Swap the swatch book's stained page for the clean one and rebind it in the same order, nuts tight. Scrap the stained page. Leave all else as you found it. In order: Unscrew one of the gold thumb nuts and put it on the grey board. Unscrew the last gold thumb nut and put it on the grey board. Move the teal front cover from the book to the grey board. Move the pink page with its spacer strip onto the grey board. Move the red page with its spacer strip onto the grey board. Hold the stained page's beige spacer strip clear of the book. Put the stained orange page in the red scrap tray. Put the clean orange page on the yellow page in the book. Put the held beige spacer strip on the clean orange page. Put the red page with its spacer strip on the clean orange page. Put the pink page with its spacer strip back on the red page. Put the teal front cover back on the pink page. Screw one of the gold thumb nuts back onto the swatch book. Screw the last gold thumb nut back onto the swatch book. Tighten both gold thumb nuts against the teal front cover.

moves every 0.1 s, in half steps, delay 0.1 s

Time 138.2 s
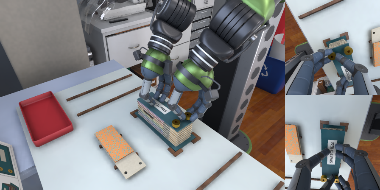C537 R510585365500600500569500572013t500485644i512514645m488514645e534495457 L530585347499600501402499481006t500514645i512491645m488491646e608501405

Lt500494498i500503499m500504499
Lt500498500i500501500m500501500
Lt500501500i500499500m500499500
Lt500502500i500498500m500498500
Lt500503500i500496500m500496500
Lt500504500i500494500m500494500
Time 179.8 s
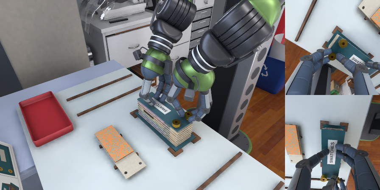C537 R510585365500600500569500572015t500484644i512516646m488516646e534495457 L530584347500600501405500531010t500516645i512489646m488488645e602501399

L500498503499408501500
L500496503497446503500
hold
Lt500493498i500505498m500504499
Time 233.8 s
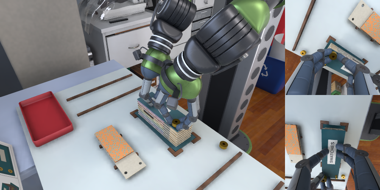C537 R510585365500600500569500572017t500483645i512516646m488517646e534495457 L522584341501600501407501536010t500518645i512490647m488491646e596501393

L500498500499396501500t500492497i500506498m500505498
L500498500499420501500t500491497m500506498
Lt500490496i500507498m500507497
L500498500499484501500t500491497i500506498
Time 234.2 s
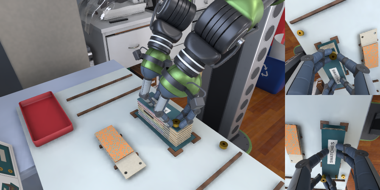C537 R510585365500600500569500572017t500483645i512516646m488517646e534495457 L522584341500600501403501476010t500518645i512490647m488491647e601501398

hold
Li500507497
Lt500492497m500507497
L501498499499502499500t500496499i500503499m500503499
Lt500501500i500499500m500499500
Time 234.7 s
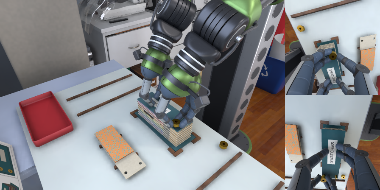C537 R510585365500600500569500572017t500483645i512516646m488517646e534495457 L522584341500600501405500468010t500518645i512490647m488490647e602501399

Lt500502500i500498500m500498500
Lt500503500i500497500m500497500
L501500501t500504500i500496500m500497500
Lt500504500i500491500m500491499
Lt500502500i500493500m500490499
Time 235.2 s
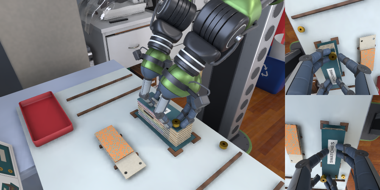C537 R510585365500600500569500572017t500483645i512516646m488517646e534495457 L522584341500600500405500469018t500522645i512486647m488487647e602501399

Lt500499501m500494500
Lt500498500
hold
L501498501500526500500t500499500m500501500
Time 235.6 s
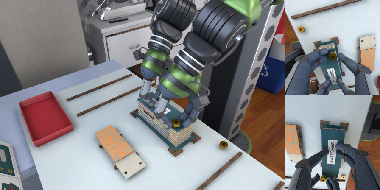C537 R510585365500600500569500572017t500483645i512516646m488517646e534495457 L522584341500600500405500469025t500522645i512480647m488479647e602501399

L501498501500562500500
L500498500500590500500
L499498501500602500500
L499498501501604501500
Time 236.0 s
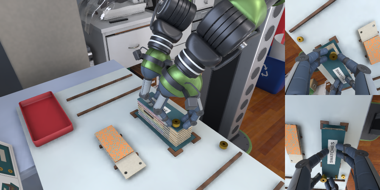C537 R510585365500600500569500572017t500483645i512516646m488517646e534495457 L522584341501600500400501506024t500521646i512480647m488480647e600501397

L499498501501606501500
L500498500501606501500
L500498500500606500500
L500498500500606500500
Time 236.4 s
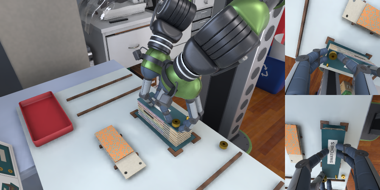C537 R510585365500600500569500572017t500483645i512516646m488517646e534495457 L522584341500600500424500566024t500521646i512480647m488480647e593500390

L501498501501606499500
L500498503501604499500
L500498503501604499500
L500498503501578499500
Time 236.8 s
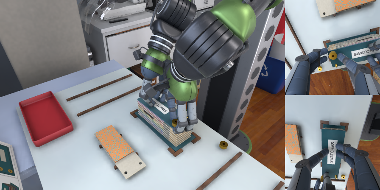C537 R510585365500600500569500572017t500483645i512516646m488517646e534495457 L522584341500600500480500598024t500521646i512480647m488480647e584498381

L500498503501544499500
hold
hold
hold
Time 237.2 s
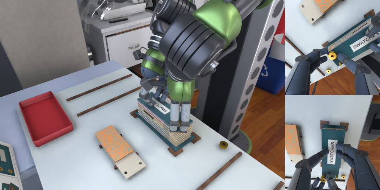C537 R510585365500600500569500572017t500483645i512516646m488517646e534495457 L521584341500600501507499600024t500521646i512480647m488480647e579496378

hold
Lt500495500i500506500m500505500
hold
L501498501t500495500i500506500m500505500
Lt500499500i500506500m500505500
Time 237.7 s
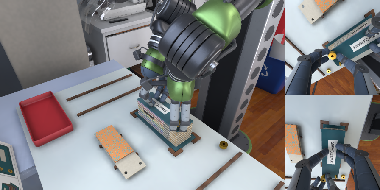C537 R510585365500600500569500572017t500483645i512516646m488517646e534495457 L521584341500600501507499600017t500518646i512485647m488484647e579496378

Li500506500m500505500
Lt500500499i500501499m500505500
Lm500505500
Lm500506500
L500498503500490500500t500495499i500506499m500502499
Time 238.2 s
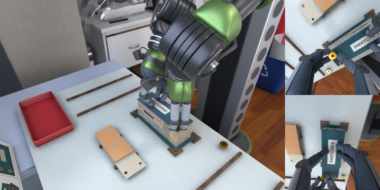C537 R510585365500600500569500572017t500483645i512516646m488517646e534495457 L522584341500600500507500600014t500519646i512486647m488489647e579496378

L500498503500458500500t500492498i500509498m500503498
L499500501499424501500t500492497m500503497
L500498500499402501500m500505497
L501498501500396500500t500492498m500505498
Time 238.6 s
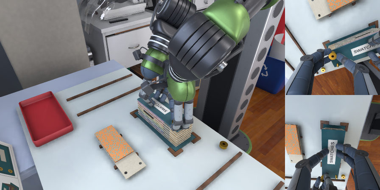C537 R510585365500600500569500572017t500483645i512516646m488517646e534495457 L521584341500600500478500597010t500517645i512489647m488490646e582497380

L501498501500394500500t500491497
L501498501500394500500t500490497i500507497m500506498
L501498501499394501500t500490496
L501498501499394501500
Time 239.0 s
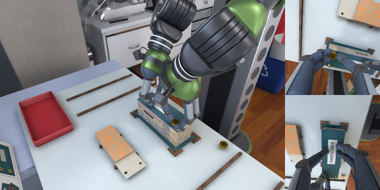C537 R510585365500600500569500572017t500483645i512516646m488517646e534495457 L521584341501600501423500564010t500517645i512490647m488491646e591500387

L501498501499396501500
L501498501499396501500
L503500500497396500500
L503498500497406500500
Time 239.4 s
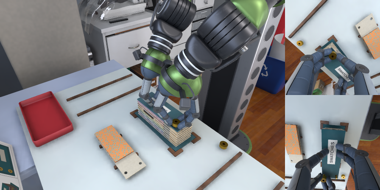C537 R510585365500600500569500572017t500483645i512516646m488517646e534495457 L521584341500600501400500504010t500517645i512490647m488491646e598501395

L500498500497438500500
hold
L501498499497492500500i500506498
hold
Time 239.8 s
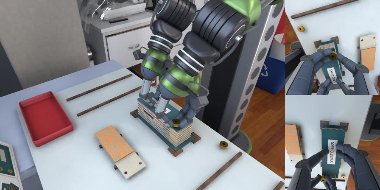C537 R510585365500600500569500572017t500483645i512516646m488517646e534495457 L521584341500600501405500469009t500517645i512490647m488491646e601501399

hold
L501498501500500500500i500507497
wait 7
Lt500492497i500506498
Lt500496499i500502499m500502499
Lt500501500i500499500m500499500
Lt500502500i500498500m500498500
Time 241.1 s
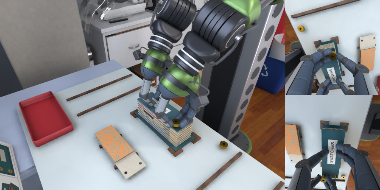C537 R510585365500600500569500572017t500483645i512516646m488517646e534495457 L521584341500600501405500469012t500518645i512488647m488490646e601501399

Lt500503500i500497500m500497500
Lt500504500i500496500m500496500
Lt500505500i500492500m500491500
L500500503t500502500
Lt500499500i500496500m500495500
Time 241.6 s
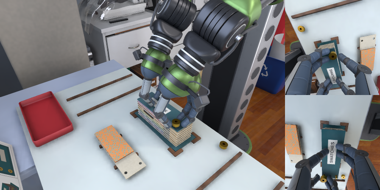C537 R510585365500600500569500572017t500483645i512516646m488517646e534495457 L522584341500600501405500469023t500523645i512483647m488483646e602501399

hold
L500498503500502500500
L501498501500528500500
L503498500500562500500
L501498499499590501500
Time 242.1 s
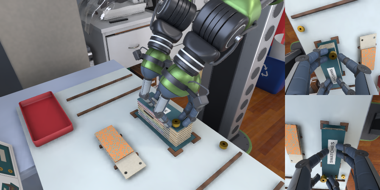C537 R510585365500600500569500572017t500483645i512516646m488517646e534495457 L522584341500600501404500473024t500521645i512480647m488480646e601501399

L499498499499602501500
L500500500500604500500
L499498501500606500500
L500498500501606501500
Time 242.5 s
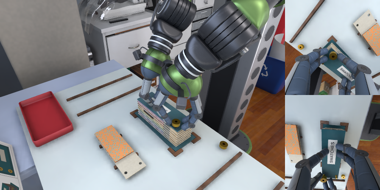C537 R510585365500600500569500572017t500483645i512516646m488517646e534495457 L522584341501600500405501530024t500521645i512480647m488480646e597501394

L499498501501606501500
L500498500501604499500
L501498501501604499500
L501498501501606499500
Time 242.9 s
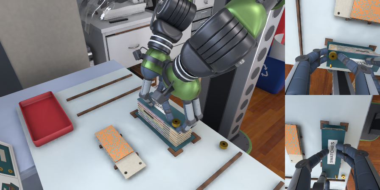C537 R510585365500600500569500572017t500483645i512516646m488517646e534495457 L521584341500600500443500582024t500521645i512480647m488480646e589499385

L500498503501604499500
L500498503501580499500
hold
L500498503500516500500
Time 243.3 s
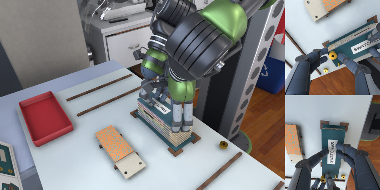C537 R510585365500600500569500572017t500483645i512516646m488517646e534495457 L521584341500600500500500600024t500521645i512480647m488480646e580496379

hold
hold
Lt500499500i500502500m500501500
Lt500495500i500506500m500505500
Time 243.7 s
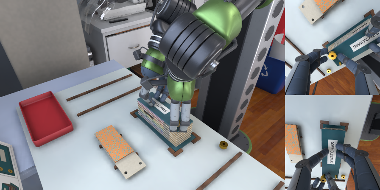C537 R510585365500600500569500572017t500483645i512516646m488517646e534495457 L521584341500600500507500600024t500521645i512480647m488480646e579496378

hold
Lt500495500i500506500m500505500
Lt500501500i500506500m500505500
Lt500501500i500501500m500505500
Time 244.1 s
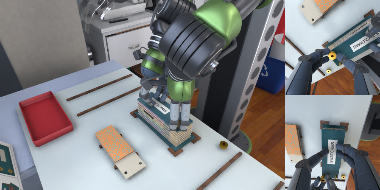C537 R510585365500600500569500572017t500483645i512516646m488517646e534495457 L521584341500600500507500600015t500518646i512486647m488485646e579496378

Lm500505500
Li500500499m500505500
L501500501499498499500t500496499i500505498m500501499
L501500501499474499500t500493498i500508498m500503498
L501500501500438500500t500490496i500509497m500505497
L501498501500410500500t500493497i500506498m500504498
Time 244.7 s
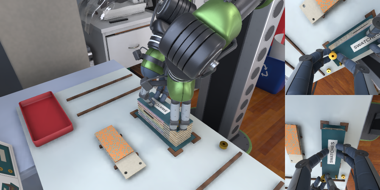C537 R510585365500600500569500572017t500483645i512516646m488517646e534495457 L521584341500600500503500600013t500518646i512488647m488489646e580496378

L501498501500398500500t500492497i500506498
L501498501500396500500i500507498m500504499
L501498501499394501500t500490496i500508497
L501498501499394501500
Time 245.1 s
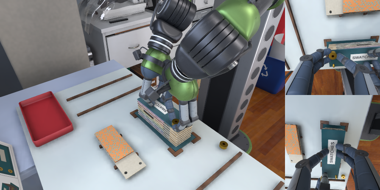C537 R510585365500600500569500572017t500483645i512516646m488517646e534495457 L522584341501600500448500585011t500518645i512488647m488490646e587499384

L500498500499394501500
L500498500499394501500t500490497
L503498500499394501500
L503498500499394501500
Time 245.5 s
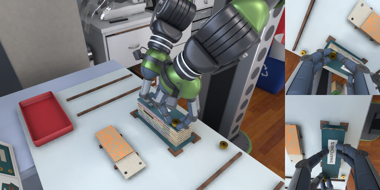C537 R510585365500600500569500572017t500483645i512516646m488517646e534495457 L521584341501600501407501536011t500518645i512489647m488491646e595501392

L503498500497396500500
L500498500497420500500
L501496501497456503500i500505498m500504498
hold
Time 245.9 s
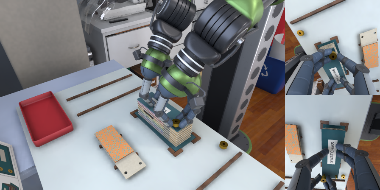C537 R510585365500600500569500572017t500483645i512516646m488517646e534495457 L522584341501600501403501476010t500518645i512490646m488491646e601501398

L503496500
L503496500499500499500
hold
hold
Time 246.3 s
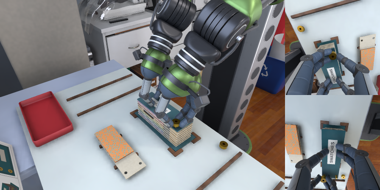C537 R510585365500600500569500572017t500483645i512516646m488517646e534495457 L522584341499600501405500469010t500517645i512490646m488490646e602501399

L503498500t500491497
L503500500499506499500t500496498i500502499m500502499
L503500500499536499500t500501500i500499500m500499500
L503498500499572499500t500502500i500498500m500498500
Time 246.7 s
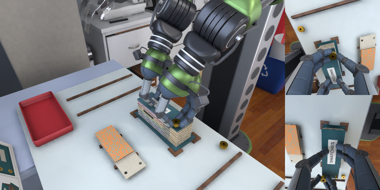C537 R510585365500600500569500572017t500483645i512516646m488517646e534495457 L522584341500600501404500471011t500518645i512490646m488490646e602501399

L503498500500596500500t500502500i500497500m500496500
L500498500500606503500t500503500i500496500m500495500
L499498501501606501500t500503500i500492500m500493500
L499498501501606501500t500503500m500494501
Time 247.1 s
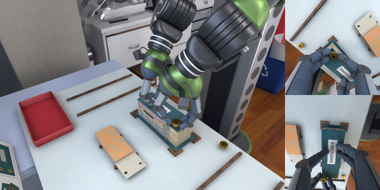C537 R510585365500600500569500572017t500483645i512516646m488517646e534495457 L522584341500600500404500527019t500522646i512486646m488486646e598501395

L499498501500606500500t500499500
L499498501500606500500
L500498500501606499500m500499500
L500498500501606499500m500499500
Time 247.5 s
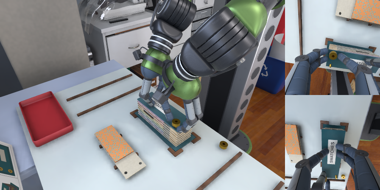C537 R510585365500600500569500572017t500483645i512516646m488517646e534495457 L522584341500600499440500580024t500522646i512480646m488481647e590500387

L500498500501606499500t500499500
L500498503501600499500
L500498503501568499500
L500498503501534499500
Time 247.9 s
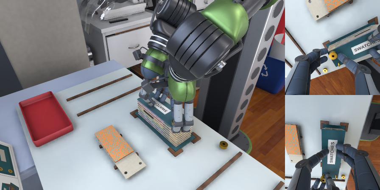C537 R510585365500600500569500572017t500483645i512516646m488517646e534495457 L522584341500600500499500600024t500521645i512480646m488480647e582497379

hold
hold
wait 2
Lt500496500i500504500m500504500
Lt500495500m500505500
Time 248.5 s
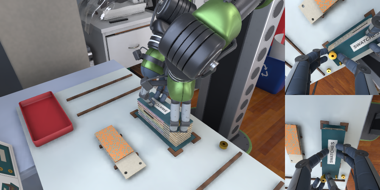C537 R510585365500600500569500572017t500483645i512516646m488517646e534495457 L522584341500600501507499600023t500521645i512480646m488480647e579496378

Lt500495500i500505500m500505500
Lt500500499i500505500m500505500
Lt500501500i500505500m500505500
Li500505500m500505500
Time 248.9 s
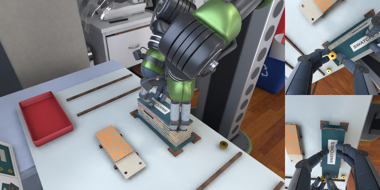C537 R510585365500600500569500572017t500483645i512516646m488517646e534495457 L522584341500600500507499600015t500518645i512485647m488486647e579496378

Li500499500m500506500
Lm500506500
L500498503500494500500t500496499i500503499m500502499
L500500503499464501500t500493497i500507498m500503497
L500500503499430501500t500494498i500506499m500503498
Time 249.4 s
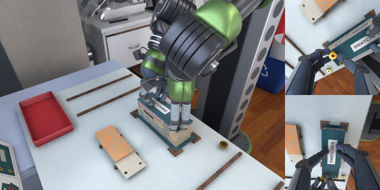C537 R510585365500600500569500572017t500483645i512516646m488517646e534495457 L522584341500600500504500600013t500518646i512486647m488490647e579496378

L501498501500406500500i500504499m500504498
L501498501500396500500i500504499
L500498500500394500500t500493498i500505498m500504498
L500498500499394501500t500492497i500506498
